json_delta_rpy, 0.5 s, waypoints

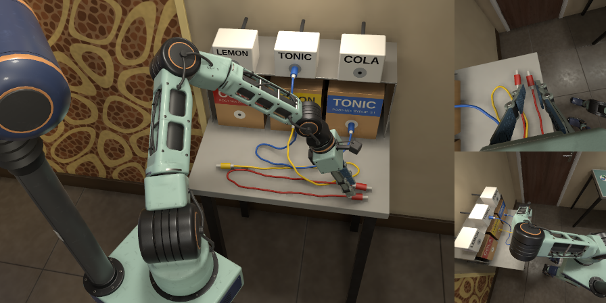R 528 -158 882, 19 -38 -91, -90 -44 0, 27. Base. Camera -242 -425 1960, 49 44 -75, 58 -81 -10

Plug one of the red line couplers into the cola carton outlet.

{"arm": {"position": {"x": 1.2, "y": -9.5, "z": -23.7}}, "base": {"forward": 0.2, "left": 0.0, "turn_left": 0.0}}
